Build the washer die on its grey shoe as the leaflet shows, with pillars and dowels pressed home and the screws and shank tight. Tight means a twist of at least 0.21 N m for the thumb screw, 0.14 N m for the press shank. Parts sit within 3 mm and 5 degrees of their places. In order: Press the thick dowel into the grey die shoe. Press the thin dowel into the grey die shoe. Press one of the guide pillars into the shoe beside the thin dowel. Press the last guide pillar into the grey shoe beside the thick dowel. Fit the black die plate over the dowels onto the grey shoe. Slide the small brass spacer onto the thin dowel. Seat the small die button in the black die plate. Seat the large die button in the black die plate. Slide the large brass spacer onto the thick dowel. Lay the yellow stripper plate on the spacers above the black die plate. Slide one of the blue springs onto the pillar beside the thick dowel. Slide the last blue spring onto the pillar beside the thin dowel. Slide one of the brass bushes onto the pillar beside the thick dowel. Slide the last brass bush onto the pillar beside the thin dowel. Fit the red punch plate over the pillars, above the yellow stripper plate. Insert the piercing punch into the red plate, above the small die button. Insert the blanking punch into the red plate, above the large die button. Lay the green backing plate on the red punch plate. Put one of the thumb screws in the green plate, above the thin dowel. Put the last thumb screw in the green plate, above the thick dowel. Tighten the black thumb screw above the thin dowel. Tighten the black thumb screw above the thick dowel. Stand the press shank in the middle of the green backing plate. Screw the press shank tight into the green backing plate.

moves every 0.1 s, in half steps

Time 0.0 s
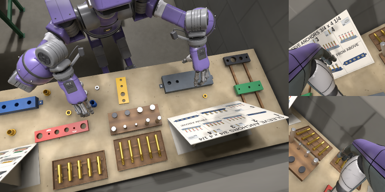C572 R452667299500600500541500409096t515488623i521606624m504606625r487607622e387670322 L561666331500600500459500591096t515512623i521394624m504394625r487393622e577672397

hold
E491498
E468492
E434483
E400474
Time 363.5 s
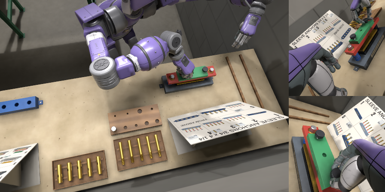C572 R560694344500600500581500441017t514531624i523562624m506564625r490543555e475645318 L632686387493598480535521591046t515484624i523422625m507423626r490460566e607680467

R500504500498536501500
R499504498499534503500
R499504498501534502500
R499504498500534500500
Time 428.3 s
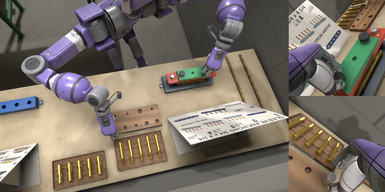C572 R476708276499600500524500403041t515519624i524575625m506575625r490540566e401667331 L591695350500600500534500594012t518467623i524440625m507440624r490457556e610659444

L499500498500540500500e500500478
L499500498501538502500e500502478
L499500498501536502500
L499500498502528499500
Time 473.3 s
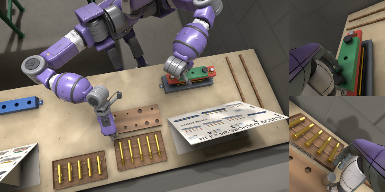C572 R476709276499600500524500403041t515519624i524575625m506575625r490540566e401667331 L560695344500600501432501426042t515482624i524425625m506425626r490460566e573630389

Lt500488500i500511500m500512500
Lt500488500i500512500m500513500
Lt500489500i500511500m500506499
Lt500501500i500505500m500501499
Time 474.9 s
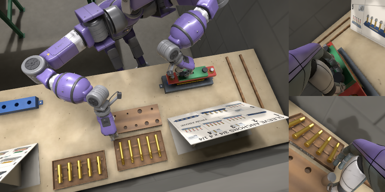C572 R476708276499600500524500403041t515519624i524575625m506575625r490540566e401667331 L560695344500600500400500496021t516472624i524437625m506437626r490458557e579627398

L501498502500572500500r500499499e546512540
L501498502500572500500r499499499e556532540
L501500502501572502500e565548541
L501500502500570500500e560548543
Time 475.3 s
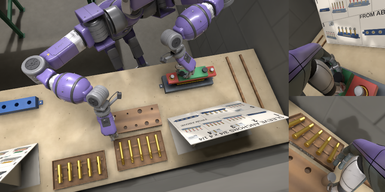C572 R476708276500600500524500403041t515519624i524575625m506575625r490540566e400667331 L560695344500600501411500546021t516472624i524437625m506437626r489457556e590632406

L501500502500570500500e559554546
L501500502500572500500
L501500502501572502500
L501500502501572502500t498485496
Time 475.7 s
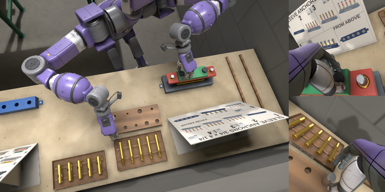C572 R476709276500600500524500403041t515519624i524575625m506575625r490540566e401667331 L560695344501600500440500580021t517472624i524437626m506437626r489457555e600642416

L500500500501572502500
L501500502501572502500e529532551
L503500501501572502500e523530547
L503500501501572502500e519532538
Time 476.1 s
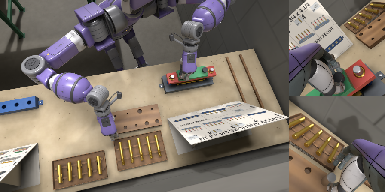C572 R476709276499600500524500403041t515519624i524575625m506575625r490540566e400666331 L560695343501600500494500600020t516472624i524437626m506436626r489457555e606648426

L502502499501572502500e515534527
L502502499501572502500e510528515
L502502499501572502500
L502502499501574502500
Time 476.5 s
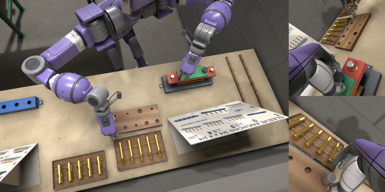C572 R476708276499600500524500403041t515519624i524575625m506575625r490540566e401667331 L560695343501600499545500589020t516472624i524437625m506436626r489457555e608654429

L502502499501572504500
L502502499503568503500
L502502499503566501500
L502502499501556502500e493512464
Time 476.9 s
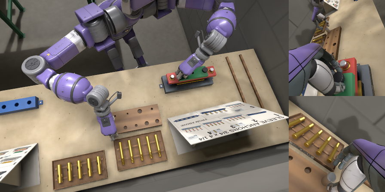C572 R476709276499600500524500403041t515519624i524575625m506575625r490540566e401667331 L560695343501600499581500559020t516472624i524437625m506436626r489457555e608660423

L502502499501544502500
L501500497503528501500
hold
hold
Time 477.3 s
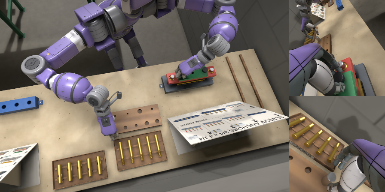C572 R476709276499600500524500403041t515519624i524575625m506575625r490540566e401667331 L560695343500600499590500544020t516472624i524437626m506436626r489457555e607661419

hold
Lt499493498i499504499m500504499
Lt501500500i500501500m500501500
Lt500501500i500499500m500499500
Lt500501500i500498500m500498500
L500502500t499502500i500498500m500498500
Lt499502500i500498500m500497500
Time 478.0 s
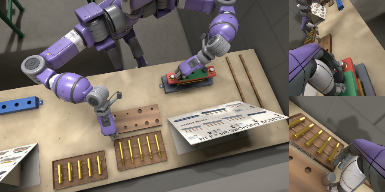C572 R476709276499600500524500403041t515519624i524575625m506575625r490540566e401667331 L560695343500600500590500544026t516475625i524434626m506434626r489457555e607661419

L500502500500500500500t499507500i500492500m500492500r500501504
L500500500t499507499i499491499m500491499r500501505
Lr500501506
Lt500502500i500497500r501501505
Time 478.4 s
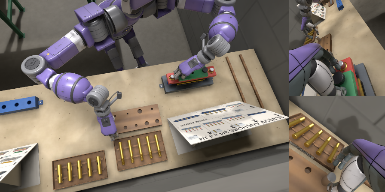C572 R476709276499600500524500403041t515519624i524575625m506575625r490540566e401667331 L560695343500600500590500544042t515481624i523425625m506425625r489459561e607661419

Lr501501505
hold
L500500500500492500500
L501500502500478500500
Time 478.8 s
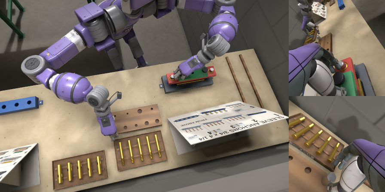C572 R476709276499600500524500403041t515519624i524575625m506575625r490540566e401667331 L560695343500600500588500548043t515482624i524424626m506424625r490459565e607661419

L501500502500456500500r500500501
L500500500500438500500
L500498500500424500500e505472541
L498500501500414500500e500458539
